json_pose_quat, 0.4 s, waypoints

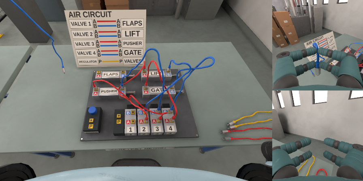R 278 -619 999, 48 -88 0, -88 -48 1, 26, tips 18 -21 109, 19 21 109, -19 21 109, -19 -21 109. L 537 416 1248, 77 -56 -29, -60 -80 -3, 1, tips 19 8 108, 19 -10 109, -19 -11 108, -19 10 107. Base. Head 0 57. Camera 122 2 1410, 54 0 -84, 0 -100 0
{"right": {"position": [0.278, -0.619, 0.999], "rotation": [0.361, 0.610, -0.358, 0.608], "gripper": 0.026, "thumb": [0.018, -0.021, 0.109], "index": [0.019, 0.021, 0.109], "middle": [-0.019, 0.021, 0.109], "ring": [-0.019, -0.021, 0.109]}, "left": {"position": [0.537, 0.416, 1.248], "rotation": [0.177, 0.760, -0.259, 0.569], "gripper": 0.001, "thumb": [0.019, 0.008, 0.108], "index": [0.019, -0.010, 0.109], "middle": [-0.019, -0.011, 0.108], "ring": [-0.019, 0.010, 0.107]}, "base": [0.000, 0.000, 0.000], "head": [0.000, 0.997]}

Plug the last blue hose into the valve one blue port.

{"right": {"position": [0.277, -0.619, 0.999], "rotation": [0.360, 0.610, -0.358, 0.608], "gripper": 0.027, "index": [0.019, 0.022, 0.109], "middle": [-0.019, 0.022, 0.109]}, "left": {"position": [0.505, 0.346, 1.146], "rotation": [-0.046, 0.760, -0.140, 0.634], "gripper": 0.000, "thumb": [0.019, -0.001, 0.102], "index": [0.019, 0.005, 0.097], "middle": [-0.019, 0.000, 0.099], "ring": [-0.019, 0.000, 0.099]}, "head": [-0.002, 0.996]}
